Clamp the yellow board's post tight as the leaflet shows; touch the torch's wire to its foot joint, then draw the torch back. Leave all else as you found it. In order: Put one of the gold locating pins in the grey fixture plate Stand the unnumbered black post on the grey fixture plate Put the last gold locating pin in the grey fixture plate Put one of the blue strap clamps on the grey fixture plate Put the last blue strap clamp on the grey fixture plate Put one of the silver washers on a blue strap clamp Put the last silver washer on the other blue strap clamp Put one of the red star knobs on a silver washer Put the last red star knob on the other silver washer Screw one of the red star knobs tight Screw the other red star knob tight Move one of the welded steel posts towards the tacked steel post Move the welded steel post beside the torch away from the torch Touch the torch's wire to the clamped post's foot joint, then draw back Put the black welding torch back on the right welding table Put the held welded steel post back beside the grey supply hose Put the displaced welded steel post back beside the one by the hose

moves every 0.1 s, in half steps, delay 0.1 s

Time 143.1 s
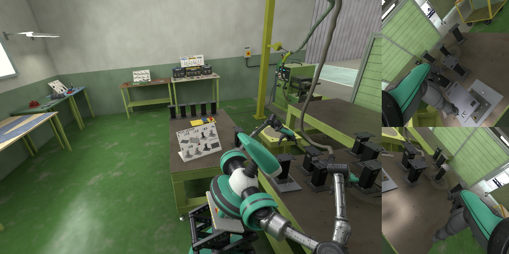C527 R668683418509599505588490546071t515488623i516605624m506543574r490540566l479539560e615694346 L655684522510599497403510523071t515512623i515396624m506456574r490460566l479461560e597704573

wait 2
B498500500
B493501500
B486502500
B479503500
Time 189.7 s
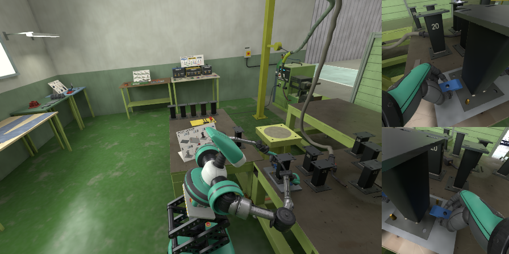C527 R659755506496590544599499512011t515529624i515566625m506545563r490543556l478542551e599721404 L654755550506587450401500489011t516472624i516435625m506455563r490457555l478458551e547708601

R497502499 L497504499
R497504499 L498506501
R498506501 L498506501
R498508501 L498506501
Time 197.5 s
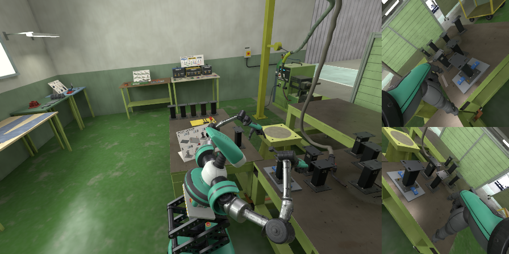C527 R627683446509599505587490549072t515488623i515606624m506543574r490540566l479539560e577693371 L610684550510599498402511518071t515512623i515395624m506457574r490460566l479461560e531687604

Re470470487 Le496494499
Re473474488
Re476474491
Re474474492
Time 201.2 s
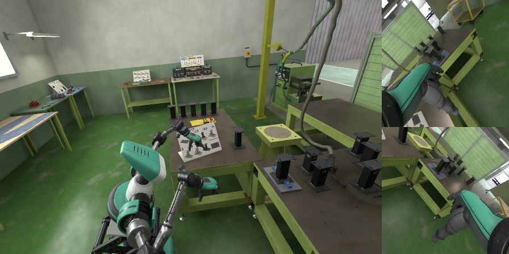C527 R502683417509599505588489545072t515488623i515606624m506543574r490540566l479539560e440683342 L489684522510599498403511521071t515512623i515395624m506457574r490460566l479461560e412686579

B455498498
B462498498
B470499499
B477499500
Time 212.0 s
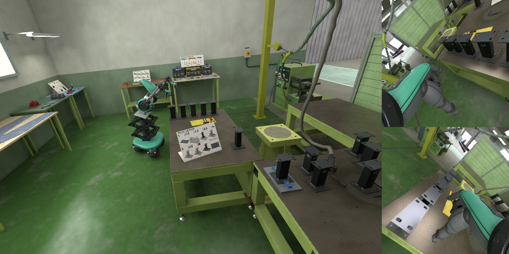C527 R407683863510599503597490523072t515488623i515606624m506543574r490540566l479539560e332683804 L419684968509599495411511544071t515512623i515395624m506457574r490460566l479461560e355686999

B504555423
B504557420
B505560416
B505562413
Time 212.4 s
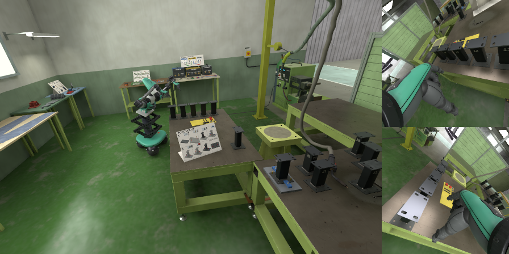C527 R395683860510599501599490502072t515488623i515606624m506543574r490540566l479539560e309683818 L429684960508599493422511562071t515512623i515395624m506457574r490460566l479461560e381686999

B505564411
B505565410
B505565409
B506565408
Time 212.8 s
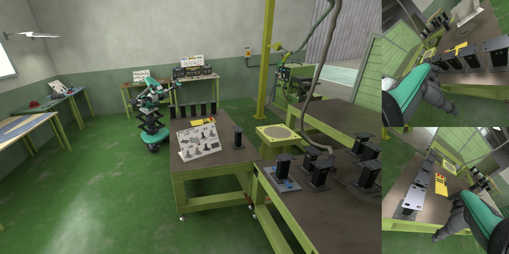C527 R380683861510599498597489477072t515488623i515606624m506543574r490540566l479539560e286683840 L438684949506599491440511579071t515512623i515395624m506457574r490460566l479461560e412686999

B505565408
B505565409
B505563411
B505562414
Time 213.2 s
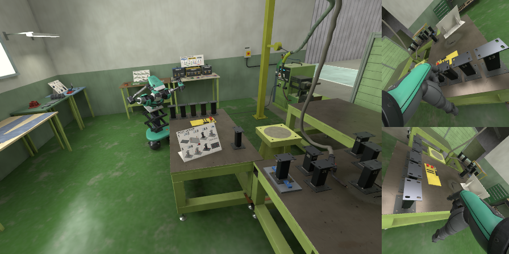C527 R366683864509599495588490454072t515488623i515606624m506543574r490540566l479539560e270683868 L444684935504599490462511592071t515512623i515395624m506457574r490460566l479461560e443686999

B505560417
B504557420
B505555423
L521514499501500502500 B503552428
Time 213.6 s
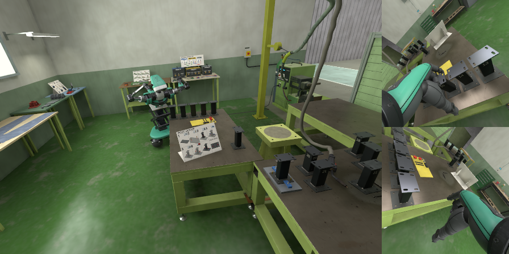C527 R350682871509599493573489433072t515488623i515606624m506543574r490540566l479539560e261682903 L444682919502599489487511599071t515512623i515395624m506457574r490460566l479461560e473687999

B503549434
B502544440
B502538445
R480500498499500498500 L480490498 B501533451
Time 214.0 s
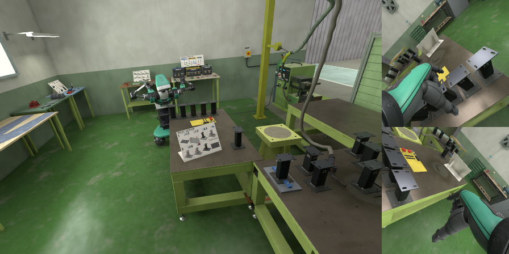C527 R347683878506599492561490421072t515488623i515606624m506543574r490540566l479539560e260683926 L448685909499599489504511599071t515512623i515395624m506457574r490460566l479461560e488686996

B501529457
B501525465
B501521472
B501515480
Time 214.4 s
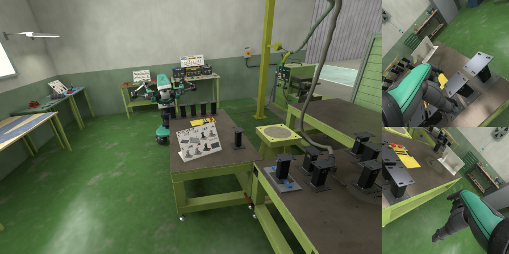C527 R342683882505599491552489415072t515488623i515606624m506543574r490540566l479539560e261683939 L445684903498599490514511598071t515512623i515395624m506457574r490460566l479461560e495686984

B500510487
hold
hold
hold
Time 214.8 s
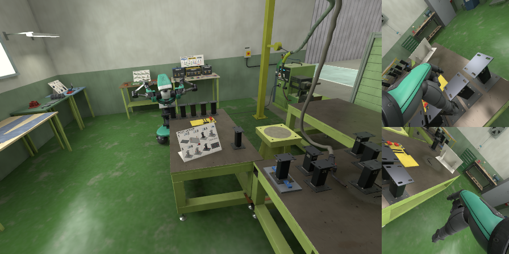C527 R340683883505599491550489414072t515488623i515606624m506543574r490540566l479539560e262683942 L444684902498599490517511598071t515512623i515395624m506457574r490460566l479461560e497686982

hold
hold
hold
hold
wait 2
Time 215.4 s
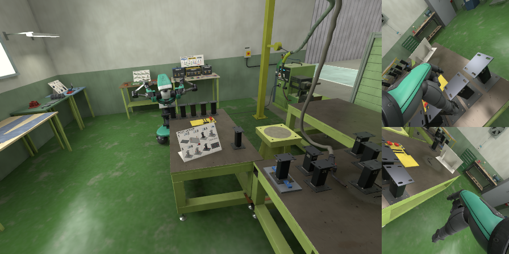C527 R340683883505599491550489414072t515488623i515606624m506543574r490540566l479539560e262683942 L444684902498599490517511598071t515512623i515395624m506457574r490460566l479461560e497686982

hold
B501503500
B502508499
B503516499
B505523499
B506531498
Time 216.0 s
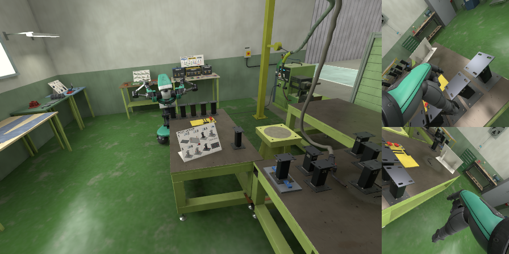C527 R343683883505599491550489414072t515488623i515606624m506543574r490540566l479539560e264683942 L446684901499599490517510598071t515512623i515395624m506457574r490460566l479461560e500686982

B508537497
B509544497
B512551496
B513557496
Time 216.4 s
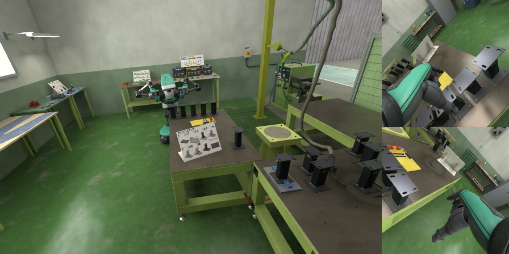C527 R357684881505599491550490414072t515488623i515606624m506543574r490540566l479539560e278683942 L461684899498599490517510598071t515512623i515395624m506457574r490460566l479461560e514686981

B513561497
B513565497
B513568497
B516571496
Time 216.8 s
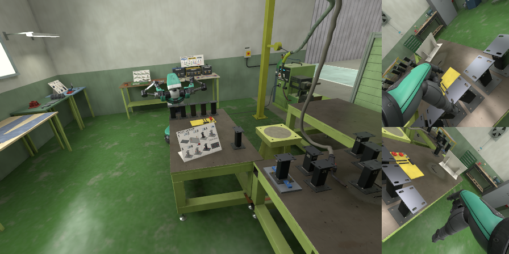C527 R383682884505599490549488413072t515488623i515606624m506543574r490540566l479539560e309683943 L487682901498599488518512598071t515512623i515395624m506457574r490460566l479461560e545686978

B517574496
B517578497
B516578496
B517577495
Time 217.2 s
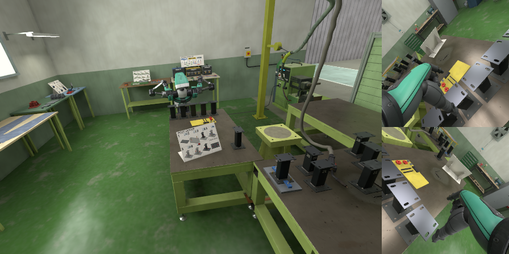C527 R414682882505599490548489413072t515488623i515606624m506543574r490540566l479539560e339683942 L518683898498599489519511598071t515512623i515395624m506457574r490460566l479461560e576685974

B517575495
B516575496
B515573496
B515570496
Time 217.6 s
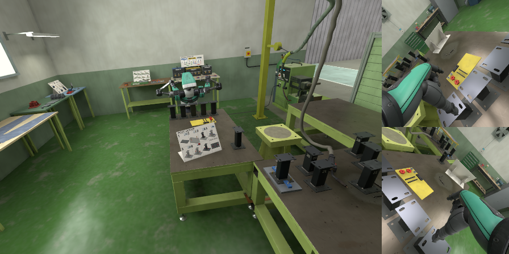C527 R443683880505599490547489412072t515488623i515606624m506543574r490540566l479539560e369683941 L547684894498599489520511597071t515512623i515395624m506457574r490460566l479461560e606686971

B515566496
B513561496
B512557497
B511552498
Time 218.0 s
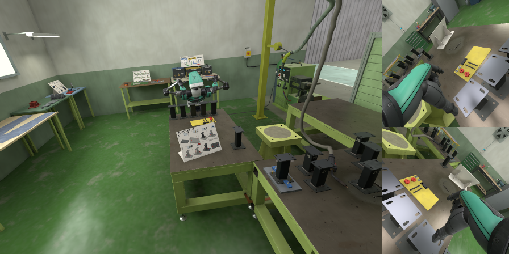C527 R464683877505599491546490412072t515488623i515606624m506543574r490540566l479539560e389683940 L569684890498599490522510597071t515512623i515395624m506457574r490460566l479461560e626686968

B510546497
B508539498
B507532498
B506525499
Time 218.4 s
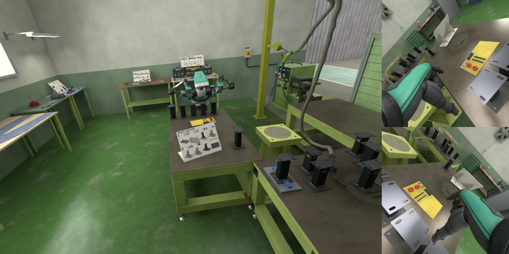C527 R483683876504599491545490411072t515488623i515606624m506543574r490540566l479539560e407683940 L588684888497599490522510597071t515512623i515395624m506457574r490460566l479461560e645686966

B504517499
B502510500
hold
hold
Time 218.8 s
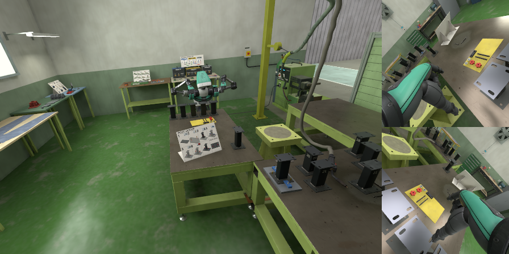C527 R491683876504599491545490411072t515488623i515606624m506543574r490540566l479539560e415683939 L595684888497599490522511597071t515512623i515395624m506457574r490460566l479461560e652686965

hold
hold
hold
hold
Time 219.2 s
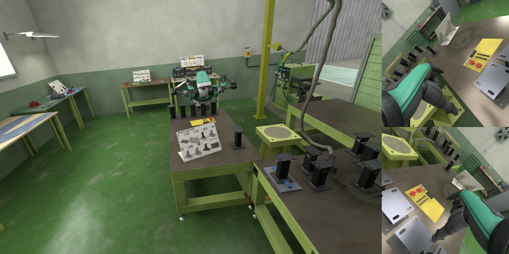C527 R490683876505599490545489411072t515488623i515606624m506543574r490540566l479539560e415683939 L595684888498599490522511597071t515512623i515395624m506457574r490460566l479461560e653686965

hold
hold
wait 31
L491520480501504504500t500490501i500510501
L479544456505508509500t500485501i500516501
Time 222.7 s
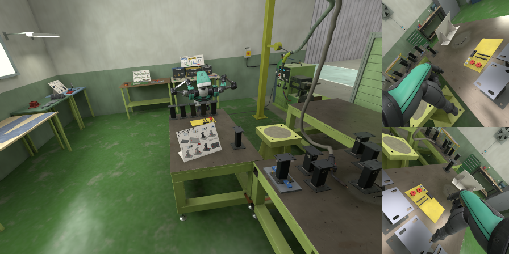C527 R490683876505599490545489411072t515488623i515606624m506543574r490540566l479539560e415683939 L595684888498599490523511597070t515512623i515395624m506457574r490460566l479461560e652686965

L471570432506510513500t500485499i500515497
L467578420507512515500t500489493i500513489
L463584415507512515500t501488486i501512483
L462584411507512515500t501490485i501510487e480518446
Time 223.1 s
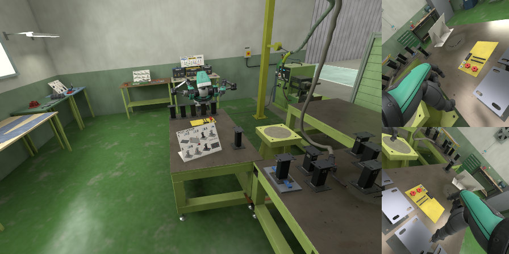C527 R490683876505599490545489411072t515488623i515606624m506543574r490540566l479539560e415683939 L588700872487599496530508595037t515491618i515419614m506457574r490460566l479461560e650690956

L460586410508512510500t501490489i501508493e472516440
L456584411510510505500t500495494i500503498e460514429
L452582413513508500500t500497498i500503500e446512419
L450578411510508499500t500497499i500501500e438512420
